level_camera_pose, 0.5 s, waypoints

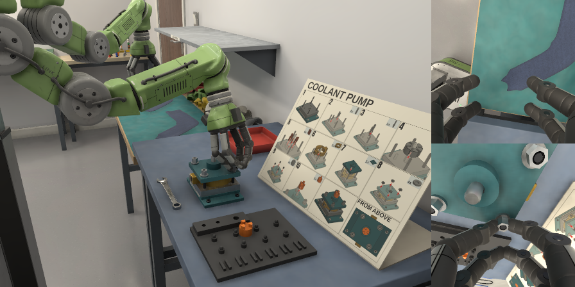R 48 390 817, 25 93 -28, 75 0 66, 6, tips 18 -10 147, 18 12 146, -18 5 145, -18 -4 145. L -280 310 1434, 0 100 0, 86 0 51, 55, tips 19 35 146, 18 -36 146, -18 -35 147, -18 35 146. Base. Camera 481, 0 38 93, 100 1 0
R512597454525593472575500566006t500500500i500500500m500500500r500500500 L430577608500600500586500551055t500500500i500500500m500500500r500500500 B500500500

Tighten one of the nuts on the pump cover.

R512597454519593468586500551000t501531480i500458470m500463472r500537471 Li500499500
